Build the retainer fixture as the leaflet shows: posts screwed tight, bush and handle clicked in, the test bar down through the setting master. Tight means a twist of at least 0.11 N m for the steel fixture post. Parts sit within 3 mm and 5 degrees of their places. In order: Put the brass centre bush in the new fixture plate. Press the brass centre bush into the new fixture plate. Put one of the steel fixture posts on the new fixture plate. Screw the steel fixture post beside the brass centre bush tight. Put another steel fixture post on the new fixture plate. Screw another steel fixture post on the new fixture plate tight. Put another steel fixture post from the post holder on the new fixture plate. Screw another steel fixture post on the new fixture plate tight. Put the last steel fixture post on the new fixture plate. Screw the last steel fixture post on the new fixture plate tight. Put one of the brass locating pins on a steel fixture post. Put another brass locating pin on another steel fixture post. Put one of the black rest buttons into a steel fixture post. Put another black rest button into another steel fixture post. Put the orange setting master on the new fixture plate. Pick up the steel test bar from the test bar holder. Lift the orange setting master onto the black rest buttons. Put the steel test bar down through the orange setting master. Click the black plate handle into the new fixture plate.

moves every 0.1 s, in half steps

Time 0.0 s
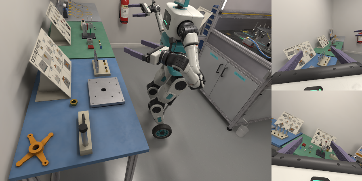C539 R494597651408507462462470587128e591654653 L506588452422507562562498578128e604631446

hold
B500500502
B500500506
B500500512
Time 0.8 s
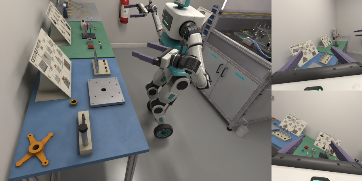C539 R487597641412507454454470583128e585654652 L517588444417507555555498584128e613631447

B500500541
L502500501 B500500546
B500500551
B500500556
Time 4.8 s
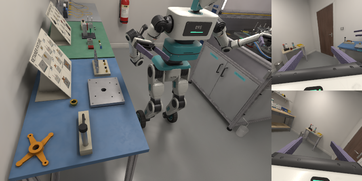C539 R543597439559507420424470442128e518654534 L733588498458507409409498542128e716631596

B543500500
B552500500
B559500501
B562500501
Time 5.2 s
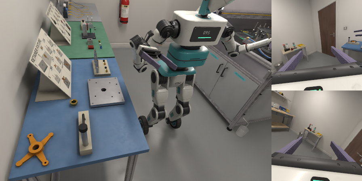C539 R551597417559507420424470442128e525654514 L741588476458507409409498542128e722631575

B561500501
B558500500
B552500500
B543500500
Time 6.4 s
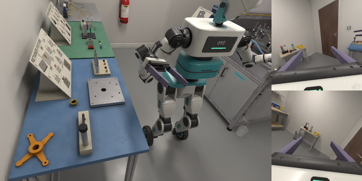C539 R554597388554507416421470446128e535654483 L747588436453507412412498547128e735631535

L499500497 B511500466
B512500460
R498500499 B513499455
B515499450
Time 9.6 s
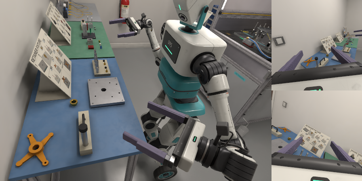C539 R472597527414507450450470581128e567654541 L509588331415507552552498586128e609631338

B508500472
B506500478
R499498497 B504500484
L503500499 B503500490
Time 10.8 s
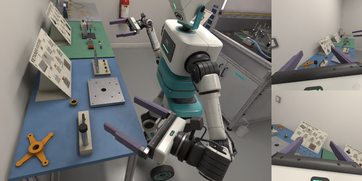C539 R468600529411512456454471584111e569654543 L499588336418507557557498582128e597631336

R433538449505502483460
R427544442504502480466
R426544441504502480500e433492512
R426544439506502481500e424490504
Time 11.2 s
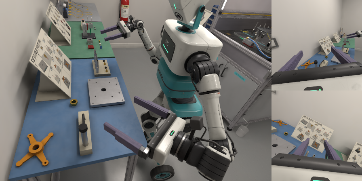C539 R452609516413526457451474583066e557652547 L499588336418507557557498582128e597631336

R429544438507500479500e422488498
R432546435505500478500
R437548430505502478500
R441548426506502476500
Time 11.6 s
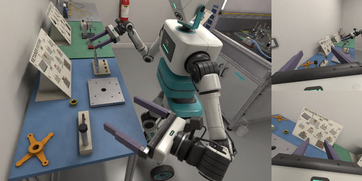C539 R438619502419541459448478582066e541649545 L499588336418507557557498582128e597631337

R446548424506502476500
R452548422506500476500
R458548418506500476500e434486442
R466548413505500478500e442488433
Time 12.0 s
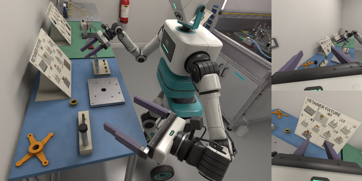C539 R428630484427557462445484582066e525646536 L499588336418507557557498582128e597631337

R473546407506500481500e451486439
R483546405506502481500e452474461
R492544405504502480500e449462482
R501544404504500480500e448456488
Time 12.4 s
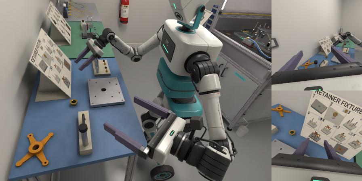C539 R424640464436569466444488582066e514640526 L499588336418507557557498582128e597631336

R507544405504500480500e449454482
R514542404504500480500e450452474
R519542403503500479500e452450466
R518542405503500477500e455448454
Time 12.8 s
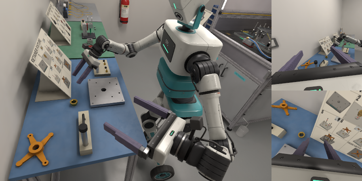C539 R427649443447579469443493582066e503630521 L499588336418507557557498582128e597631337

R518542405505500478500e466456434
R518544405505500478500e472456424
R515544411505500478500e481458419
R507536435502500486500e492474433
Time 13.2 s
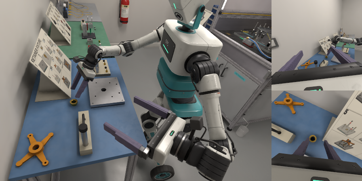C539 R430659424460588474443498582066e496620505 L499588336418507557557498582128e597631336

R503528458500500491500e503492458
R501514478
hold
R500500500
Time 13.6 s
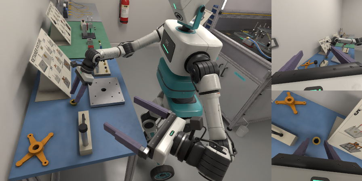C539 R430661420462589473443500582066e497619499 L499588336418507557557498582128e597631336

hold
hold
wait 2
R495516496
R491530491
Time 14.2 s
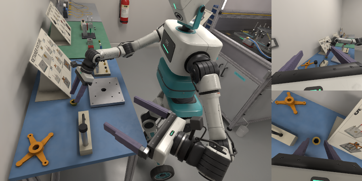C539 R430663420462589473443500582066e497619498 L499588336418507557557498582128e597631336

R490534489e500496491
R491528491e495490496
R493514495e496492498
hold
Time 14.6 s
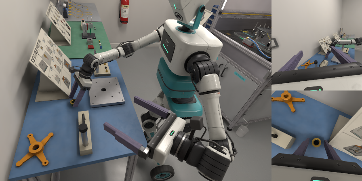C539 R428669418462589473443500582066e497618497 L499588336418507557557498582128e597631336

hold
hold
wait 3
R499502502500500500460
R499502502500498500460
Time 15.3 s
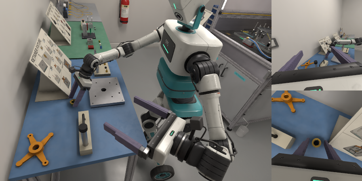C539 R428669418462589473442500582064e496618497 L499588336418507557557498582128e597631336

R500502500500498500460
R500500500500500500460
R500500500500500500490
R500500500500500500490
R500500500500500500490
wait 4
R502492501
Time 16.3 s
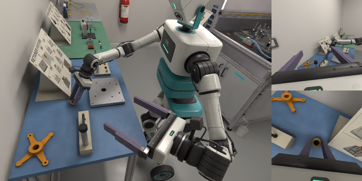C539 R428669418462589473442500581041e496618497 L499588336418507557557498582128e597631336

R504482502
R515462511
R530450526500502500500
R549458543
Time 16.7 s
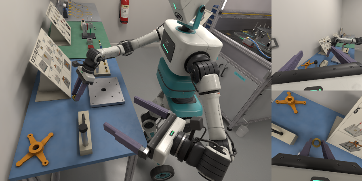C539 R432660422461588473443500582041e495618502 L499588336418507557557498582128e597631336

R563474554501502498500
R570488559501504498500
R574496561
R574500561501502498500
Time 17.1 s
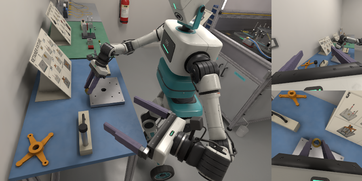C539 R448658435461588474444500583041e498624517 L499588336418507557557498582128e597631336

R571502562501502498500e526530560
R570506559
R565510555501502498500
R548512541
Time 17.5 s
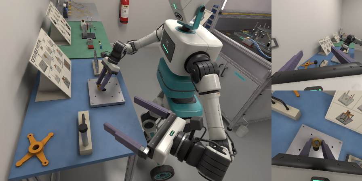C539 R462659447461588474445500584041e504629530 L499588336418507557557498582128e597631336

R530514526
R514510513
hold
R500500500
hold
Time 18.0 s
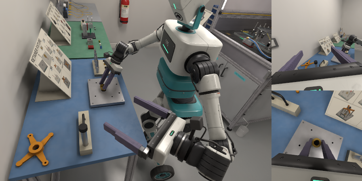C539 R465661449461589475445500584041e506631534 L499588336418507557557498582128e597631336

R500500500
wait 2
R500502500
R502506501
R501510503
R502512501
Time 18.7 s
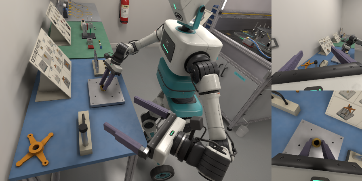C539 R465662450461589475446500584041e507631534 L499588336418507557557498582128e597631336

R502512501
R500510500
R500510500
R500510500
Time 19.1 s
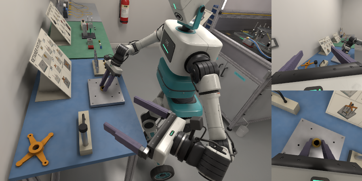C539 R465665450461589475445500584041e508632535 L499588336418507557557498582128e597631336

R500510500
R500508500
hold
R500504500502500501500
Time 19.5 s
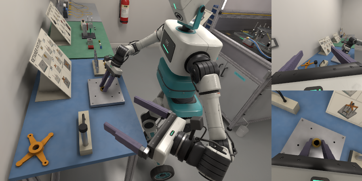C539 R465666450461588474446500584041e508633535 L499588336418507557557498582128e597631336

hold
R500500500500500500500
hold
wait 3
R500500500500500500510
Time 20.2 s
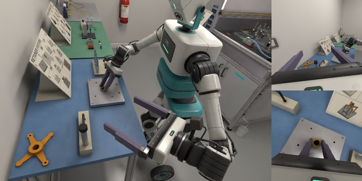C539 R465666450461588475446500584041e508633535 L499588336418507557557498582128e597631336

R500500500500500500506
hold
hold
R498496499
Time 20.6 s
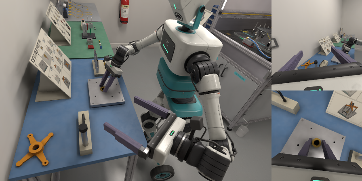C539 R465666450461588475446500584047e508633535 L499588336418507557557498582128e597631336

R495486498
R495480496
hold
hold
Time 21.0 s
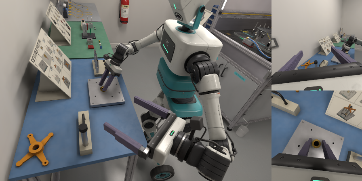C539 R464663449461588475446500584047e507631534 L499588336418507557557498582128e597631336

hold
R500500500500500500479
hold
hold
hold
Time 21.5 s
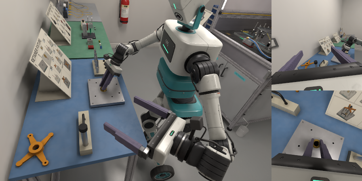C539 R464663449461588475446500584026e507631534 L499588336418507557557498582128e597631336

R500502500
R500508500
R499514502
R499516502
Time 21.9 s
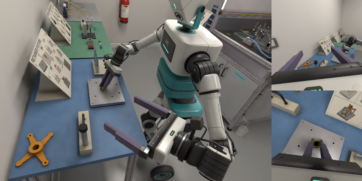C539 R464663449460588474445500584026e507632534 L499588336418507557557498582128e597631336

R499524502
R499530502
R499534502
hold
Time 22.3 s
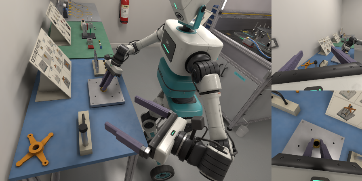C539 R464664449459587474445500584026e508632535 L500588336418507557557498582128e597631337

R499526502
R499510502
R499500502
hold
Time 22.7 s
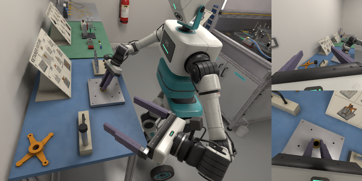C539 R464664449461588475446500584026e507632534 L499588336418507557557498582128e597632336

R498498499
hold
hold
R500500500500500500522
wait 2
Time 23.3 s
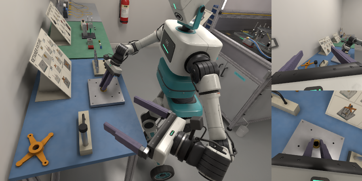C539 R464663449461588475446500584026e507632534 L499588336418507557557498582128e597631336

hold
hold
hold
R502502501
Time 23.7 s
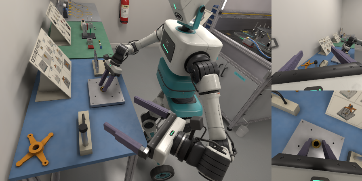C539 R464663449461588475446500584048e507632534 L499588336418507557557498582128e597631336

R502506501
R503510503
R503512503
R504510502
